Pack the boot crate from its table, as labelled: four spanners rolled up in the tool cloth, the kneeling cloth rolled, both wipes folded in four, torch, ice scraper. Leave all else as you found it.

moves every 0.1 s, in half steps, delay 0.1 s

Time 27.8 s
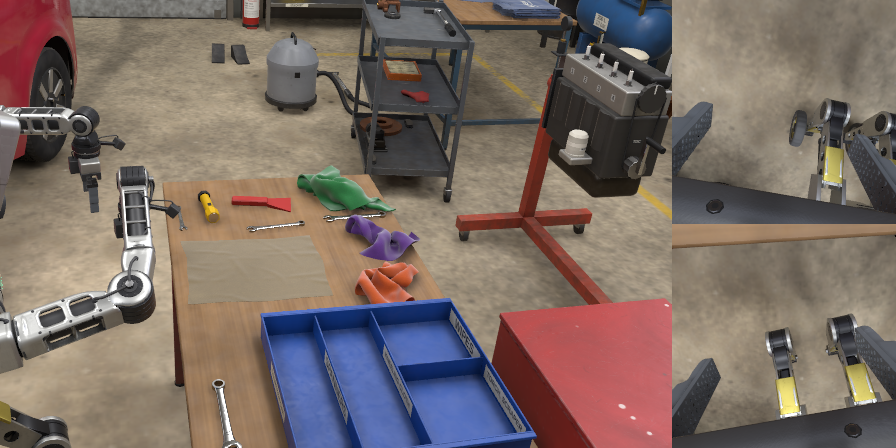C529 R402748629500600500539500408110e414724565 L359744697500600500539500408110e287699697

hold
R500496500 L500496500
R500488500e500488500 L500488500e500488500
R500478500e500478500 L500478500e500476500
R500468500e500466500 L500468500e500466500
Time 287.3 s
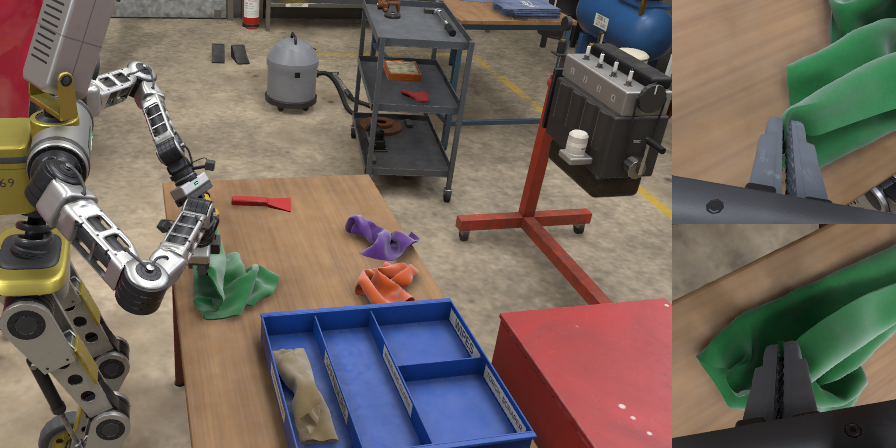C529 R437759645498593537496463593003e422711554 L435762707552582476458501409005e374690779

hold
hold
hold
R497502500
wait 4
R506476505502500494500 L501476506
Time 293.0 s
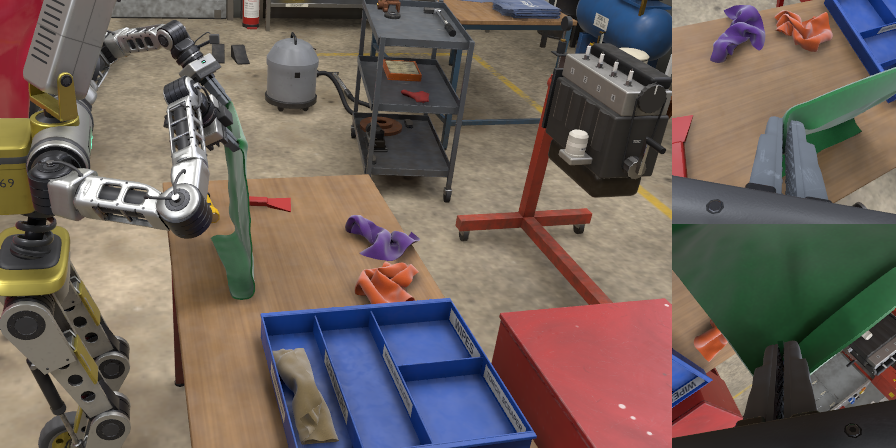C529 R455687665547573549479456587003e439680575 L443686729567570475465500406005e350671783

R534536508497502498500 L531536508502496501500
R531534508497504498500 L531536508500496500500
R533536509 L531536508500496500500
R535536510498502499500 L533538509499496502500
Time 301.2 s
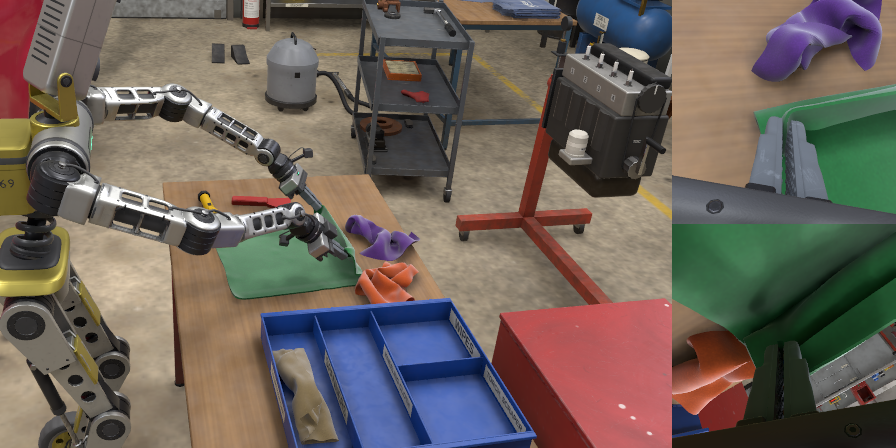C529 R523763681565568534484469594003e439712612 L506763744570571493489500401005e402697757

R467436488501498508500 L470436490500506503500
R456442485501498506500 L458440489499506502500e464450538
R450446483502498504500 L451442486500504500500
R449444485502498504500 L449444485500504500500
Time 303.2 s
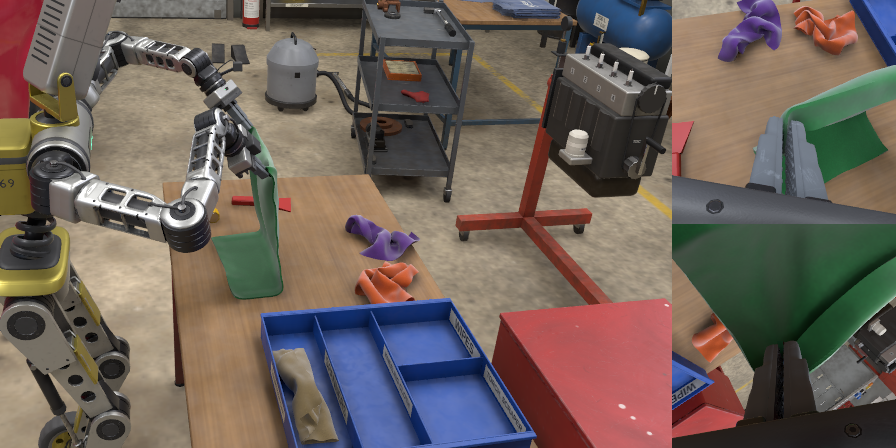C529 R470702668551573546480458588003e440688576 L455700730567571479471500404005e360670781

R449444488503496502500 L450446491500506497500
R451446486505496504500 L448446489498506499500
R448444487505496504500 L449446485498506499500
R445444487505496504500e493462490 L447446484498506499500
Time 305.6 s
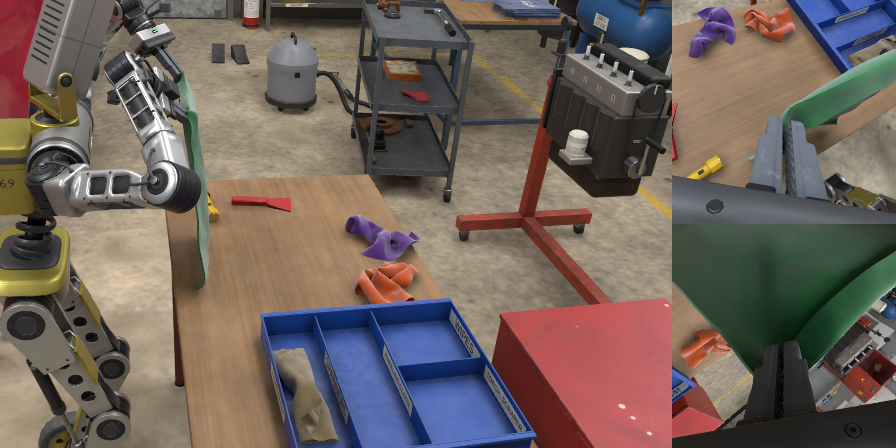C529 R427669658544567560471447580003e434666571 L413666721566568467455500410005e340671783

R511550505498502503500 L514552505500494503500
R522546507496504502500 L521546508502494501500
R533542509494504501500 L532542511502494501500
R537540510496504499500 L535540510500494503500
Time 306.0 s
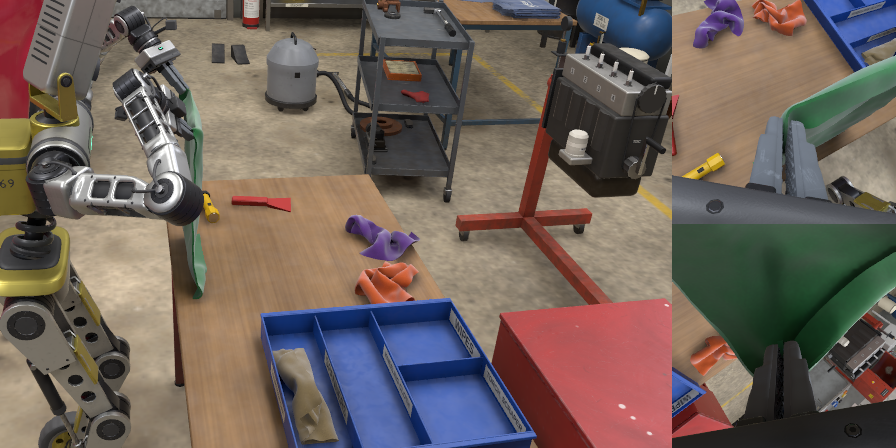C529 R430679660544569557474449582003e436671570 L417677722566569471460500409005e338676783

R537540510496504499500 L536538509500494503500
R536538509496504499500 L536538509502492501500
R535538510496504499500 L536540509502492501500e509496502
R533542509496504499500 L535540510502494501500e507494500
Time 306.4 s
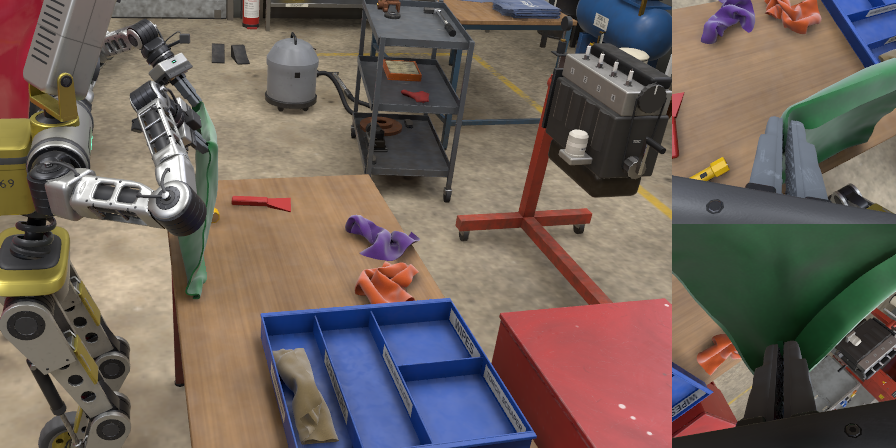C529 R438688662545571553476452584003e437677571 L425685724566570475464500407005e340676784

R534542508496504499500 L535538510502494501500
R537538507496504499500 L536538509499494502500
R538538508496504499500 L537536510499496502500
R537538510 L537536510502496501500
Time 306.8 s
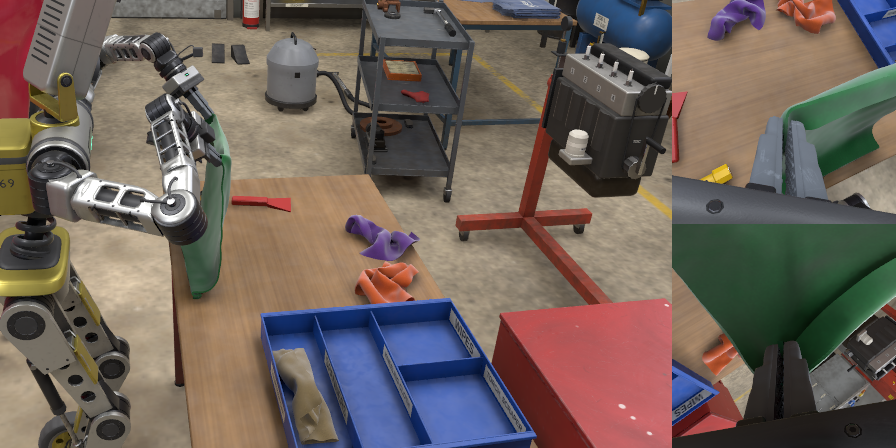C529 R446696664547573550478455587003e438682571 L433694726566571477468499405005e343675784

R537536510498502499500 L537536507502496501500
R538536508498502499500 L537538507500496500500
R537536510496502499500 L538538508499496502500
R537536510 L539538511500496503500
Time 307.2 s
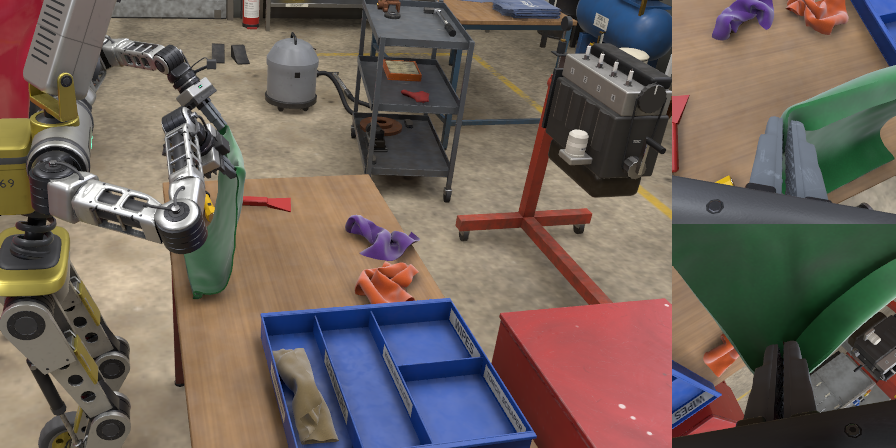C529 R454704666548574548479457588003e438687572 L441702728566572479470500404005e348674784

R539536511498502499500 L538538513502496501500
R538538508498504499500 L537538510502496501500
R537540510497504498500 L537536507
R537540510 L537536507500496500500e532494494
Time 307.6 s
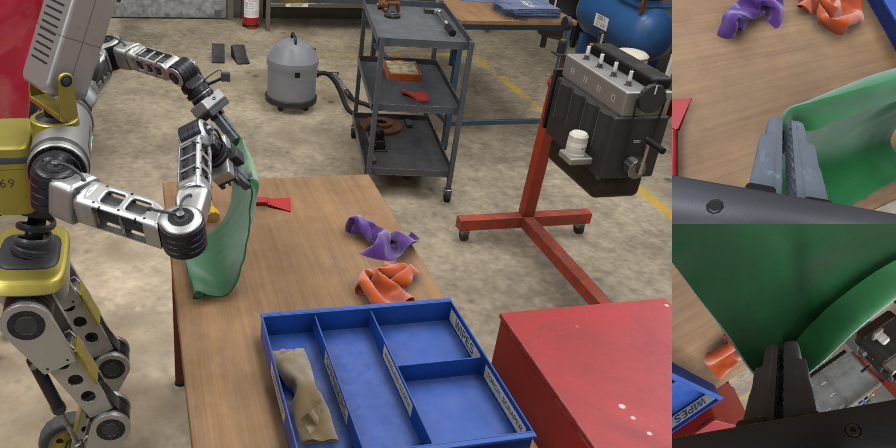C529 R462712668549574545481459589003e439691573 L449710730565573482473500404005e354674783

R540538510497502500500 L537538510500496500500e529492494
R541536508497502500500 L538536513502496501500e532496494
R540536510497502498500 L538536513500496503500
R537538510497504498500 L537536510
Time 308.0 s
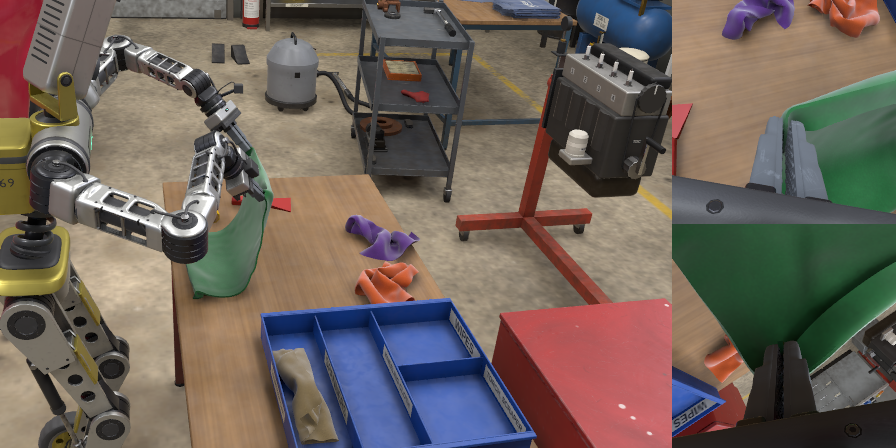C529 R471721670550575543482461590003e439694575 L457718732565574484475500403005e361673782

R534534508 L534534508500496500500
R521520505 L522520504
L507506500
L499498502500500500500
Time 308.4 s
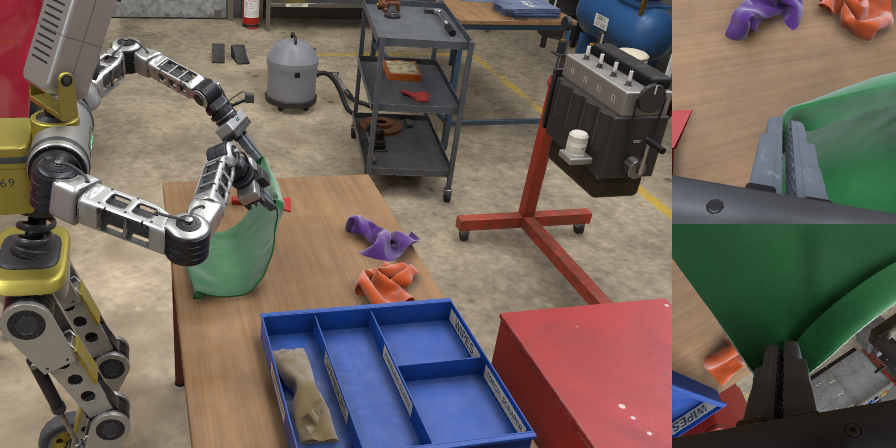C529 R477727671551575541483462591003e439697578 L463724733565574485477500403005e367674780

hold
hold
R501500498497500500500
hold
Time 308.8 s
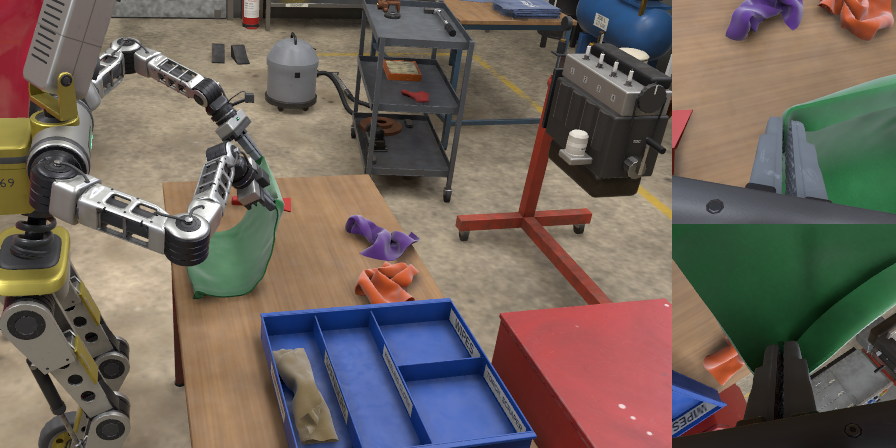C529 R477726671551575541483462591003e439697578 L463724733565574485477500403005e367674780

L498500499
R496500499 L497500498 B502500500
R491500498 L494500498 B503500500
R490500497500502500500 L491500498 B505500500
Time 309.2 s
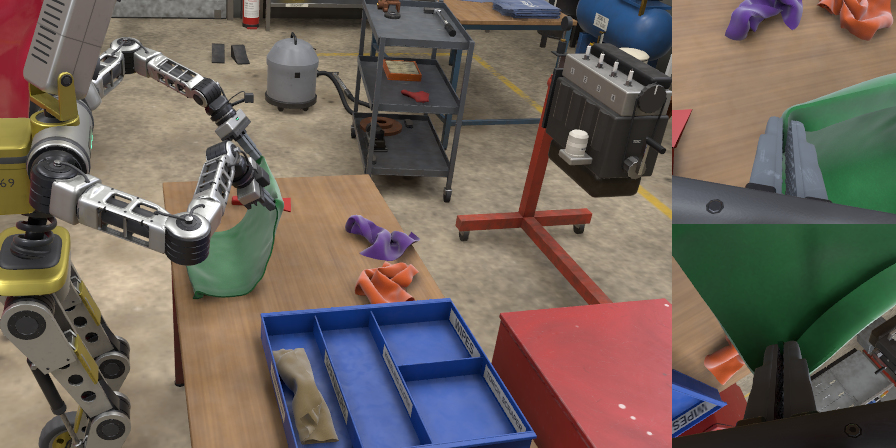C529 R476726671551576541483463591003e440697578 L463723733565574485477500403005e367674780

R488500496 L487500498 B507500500
R484500495 L484500495 B509500500
R481502496 L481500496 B510500500
R478500496 L476500495 B511500500
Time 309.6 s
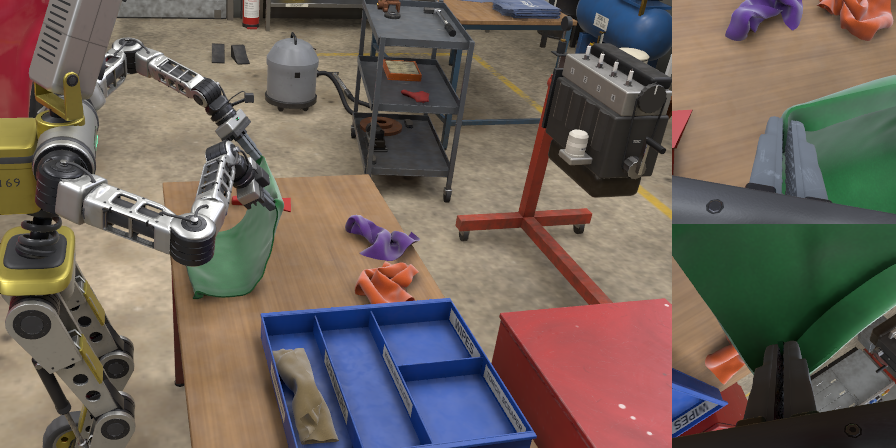C529 R476726671551576541483462591003e442697578 L463724733565574485477500403005e368674782

R475500494 L475500494 B513500500
R473500493 L473500493 B514500500
R473500493 L473500493 B515500500
R470500493 L470500493 B516500500
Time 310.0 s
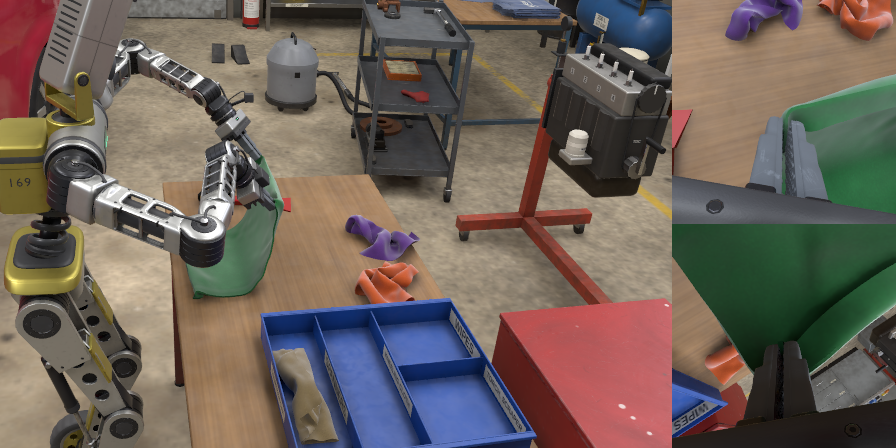C529 R476726671551576541483462591003e447698578 L463723733565574485477500403005e369675784

R469500492 L469500492 B516500500
R469502492 L469502492 B516500500
R469500492 L469500492 B516500500
R468500494 L468500494 B517500500
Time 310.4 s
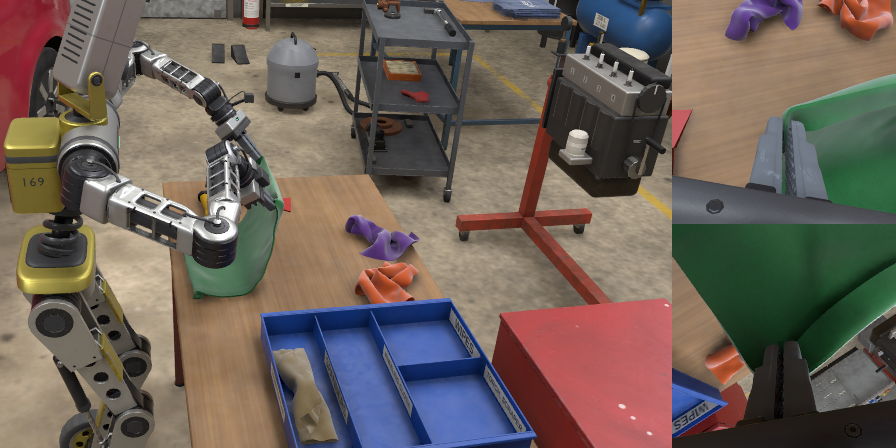C529 R476726671551576541483462591003e453698578 L463724733565574485477500403005e371677787

R469500492 L469500492 B517500500
R469502492 L469500492 B516500500
R470500493 L470500493 B515500500
R470500493 L472500494 B515500500
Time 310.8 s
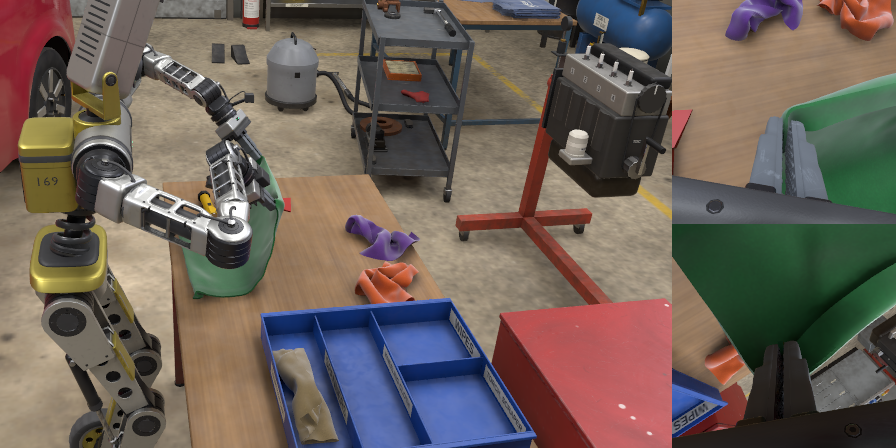C529 R477727671551576541483462591003e460698579 L463724733565574485477500403005e373679789

R475500494 L475500494 B514500499
R478500493e501494498 L478500493 B512500499
R478500493e501494498 L478500493 B511500500
R481498496 L479500495 B510500501
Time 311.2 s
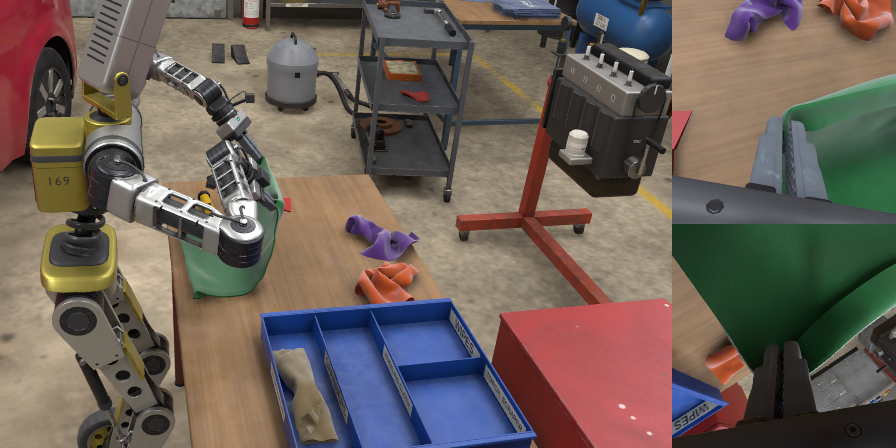C529 R477726671551576540484462591003e465698579 L463724733565574485477500403005e375680791

R485500497 L485500497 B508500500
R488500496 L490500497 B507500500
R490500497 L490500497 B505500500
R496500499 L493500500 B503500500
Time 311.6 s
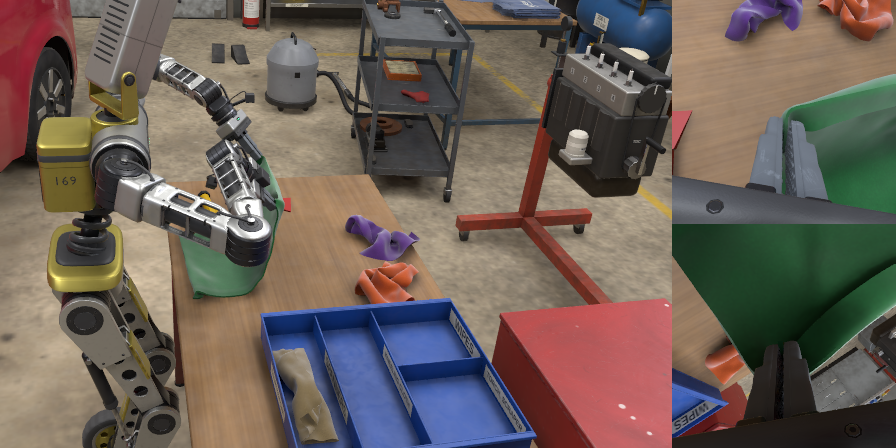C529 R477726671551576541483462591003e469697580 L463723733565574485477500403005e375681791

R497500500
hold
hold
hold
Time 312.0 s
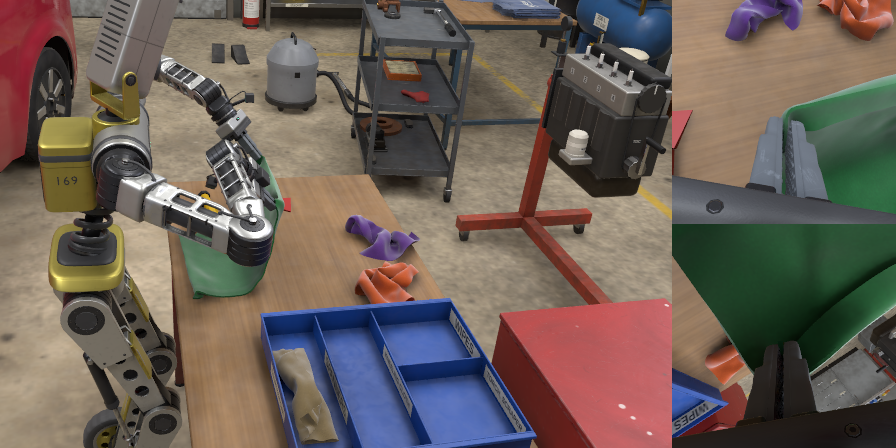C529 R477726671551576540483463591003e470698581 L463724733565574485477500403005e375682792

hold
hold
hold
hold
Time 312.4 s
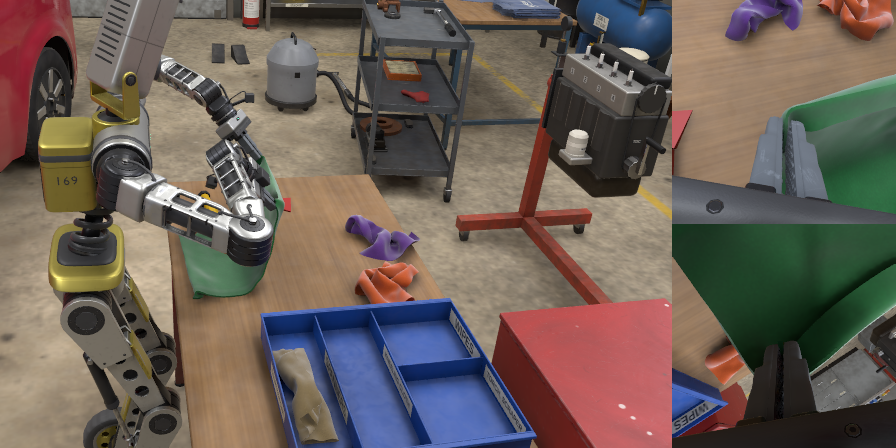C529 R477726671551576540483463591003e470698581 L463724733565574485477500403005e375682792

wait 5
R507510500 L509510502
R516520502497500500500 L515522503500498500500
R522528501 L519528504502496501500
R520526503497500500500 L521526505
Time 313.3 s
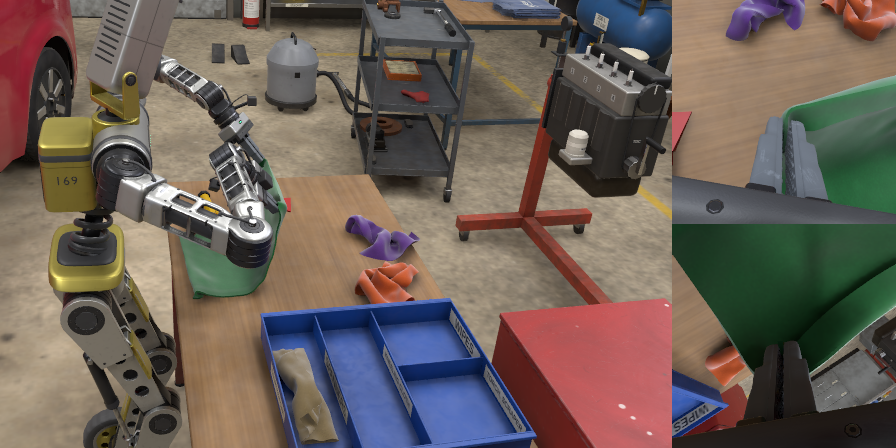C529 R479729671551576540483463592003e469698581 L465727733565575485478500402005e377682792

R519524501 L520526503500498500500
R519524501497500498500 L519526504499496502500
R520526503 L519526504
R520524503497500500500 L519526504500496500500
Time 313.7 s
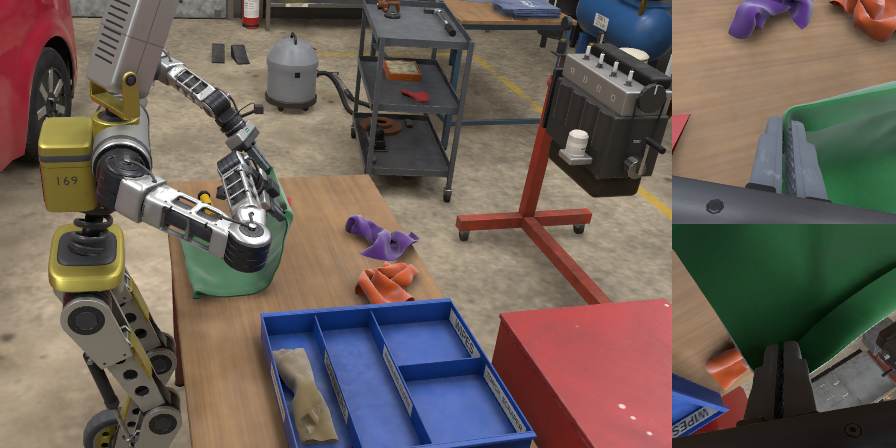C529 R483735672551577539483465592003e469701580 L470732734565575487480500402005e382681791

R519524501497500500500 L518526503
R519526501497500500500 L519524504500496500500
R519526501497502500500 L518524503
R519524501496502499500 L518524503502498501500
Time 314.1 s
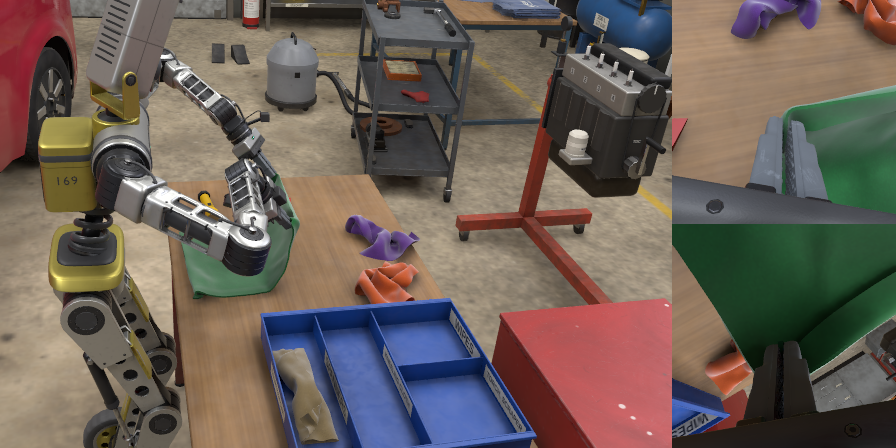C529 R487740672551578537483467593003e468703580 L474738735565575488482500402005e387682791

R518524503 L518526503500498503500
R520524503 L519526504500496500500
R520524503497500500500 L519526504500496500500
R519524504 L519524504
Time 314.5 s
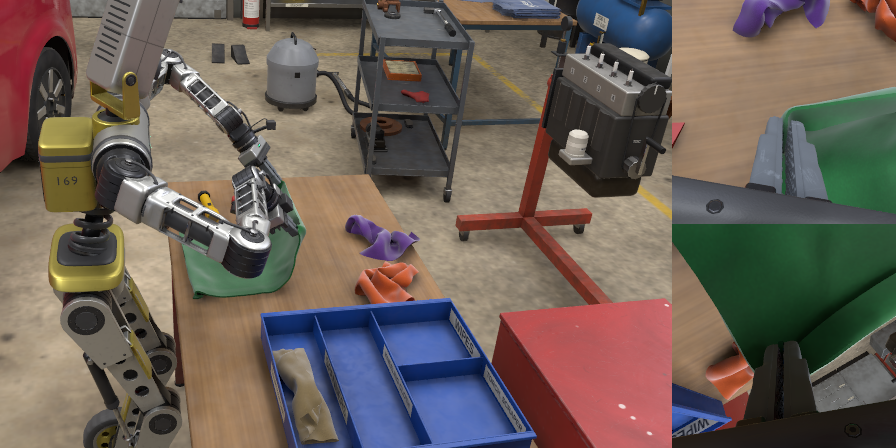C529 R492745672551578535484468593003e468705581 L478743736564576490484500401005e392683790

R519524504497500500500 L519524504500498500500e525498493
R520524503 L518526506500496500500e525498493
R519524501497500498500 L518526506502496501500e525506493
R519524501 L516526505
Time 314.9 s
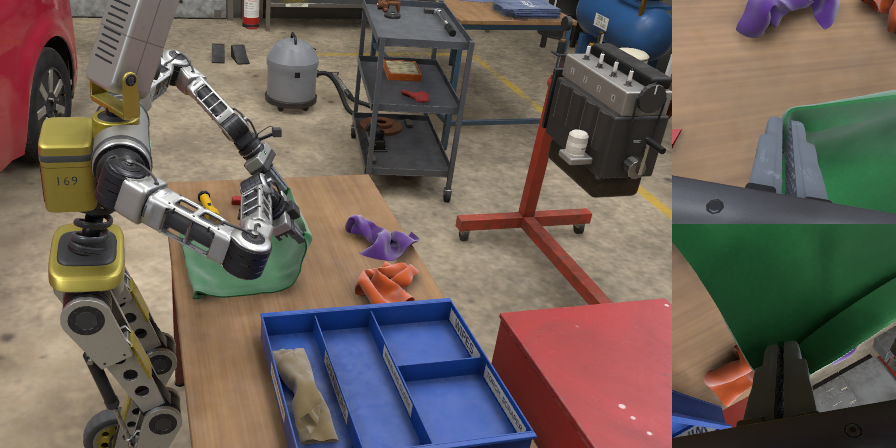C529 R496751673551579534484470594003e468706582 L482749736564576491486500401005e397683789

R520524503497500500500 L516524505499498502500
R522524504497500500500 L519524504499496502500
R520522503497500500500 L520524503
R520522503497500500500 L522524504502496501500
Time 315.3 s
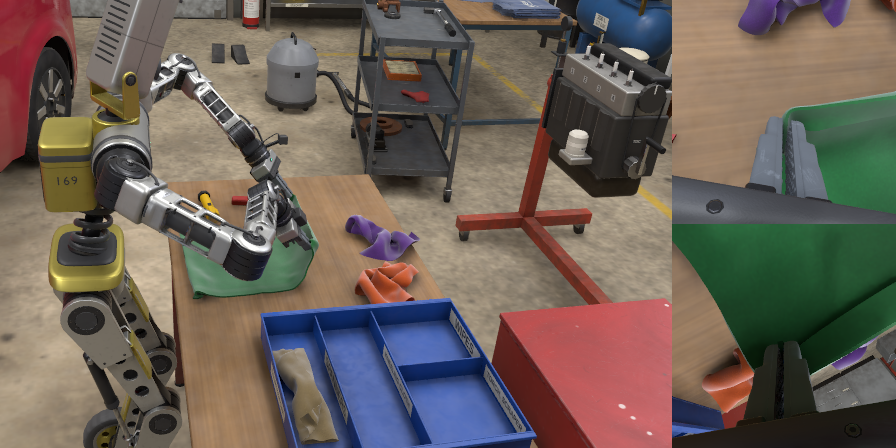C529 R500756674551579533484472595003e468708584 L486754737563577492488500401005e401685788

R520522503 L522524504502496501500
R520524503496500499500 L522524504500496503500
R519524501 L519524504499496502500
R519524501 L519524504500496500500
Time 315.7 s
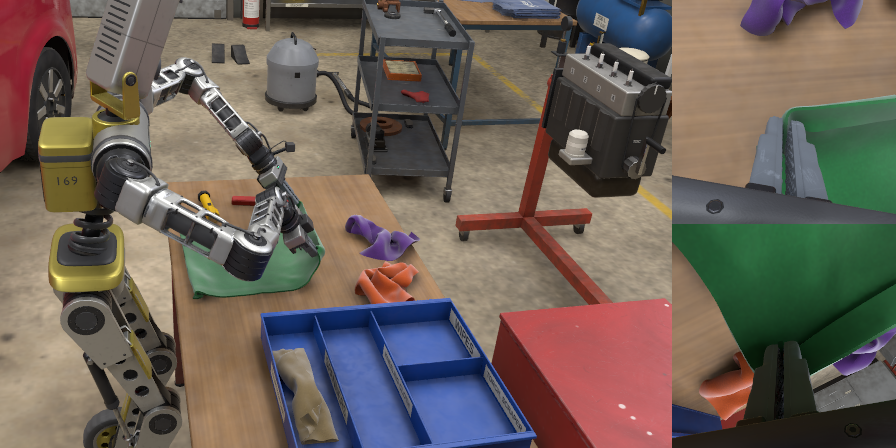C529 R505761674551580531483474595003e468710586 L491759738562578494491500400005e407687786

R520524503498500499500 L519526504502496501500
R520524503497500500500 L521524505500496503500
R520524503497500500500 L520524507
R520524503496500499500 L519524504500496500500
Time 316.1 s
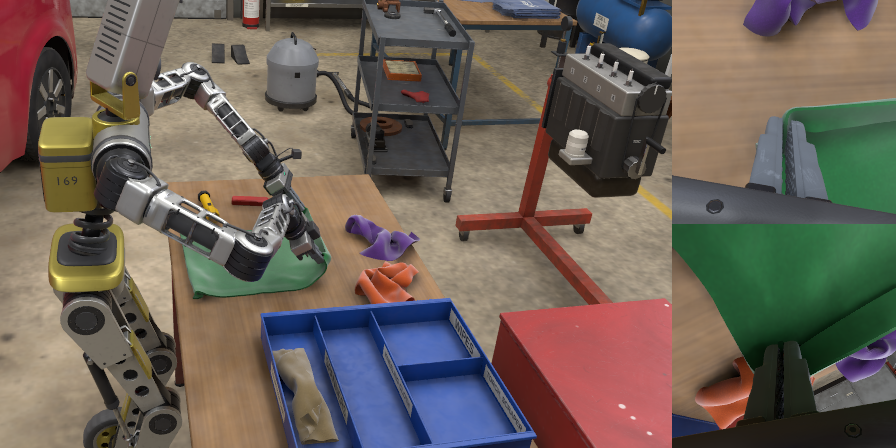C529 R509766675551581530483475595003e468711588 L495765739562579496494500400005e411690784

R519526504494500498500 L518526503500496500500
R518526503494498498500 L515528503500494500500e522510487
R513526502495498496500 L510526503e518508489
R508528499494500495500 L507528500501496498500e512518491
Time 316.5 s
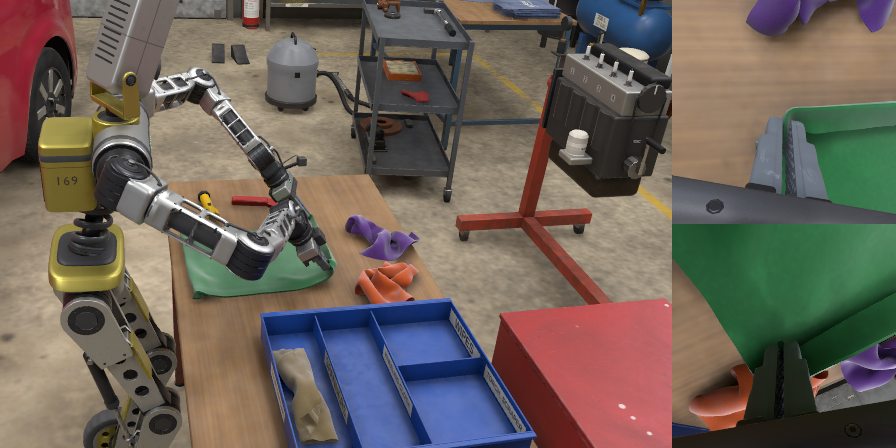C529 R513771676551581528482479596003e469713591 L498770739562579498497500400005e415692781

R498528496496500495500 L496528499501498496500
R491524496500500493500 L487526498500498493500
R483520493502500491500 L481522496499498492500
R480516493502500491500 L480518493499500492500
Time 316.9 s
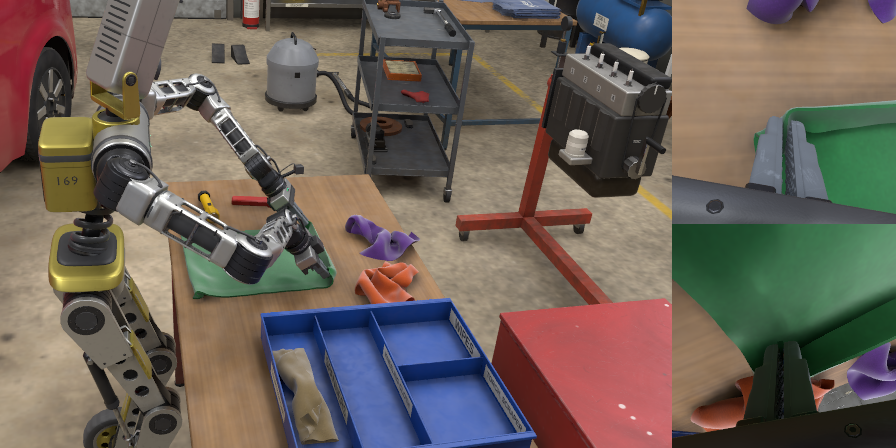C529 R512777675555579527481481596003e468716592 L497776739565576499498500400005e415697780

R485510497 L486512495
L494504498501500498500
hold
hold
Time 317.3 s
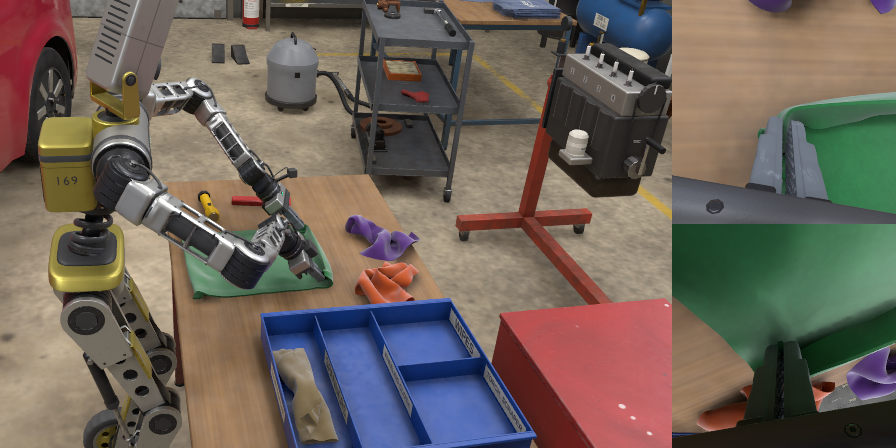C529 R509779675557577527480481596003e466718591 L495778738567574499498500400005e413700781

hold
hold
L500502500
hold
L500502500
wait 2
R496500499500500497500 L499496502
R491498498501500496500 L497492500
R490500497501500496500 L494490501
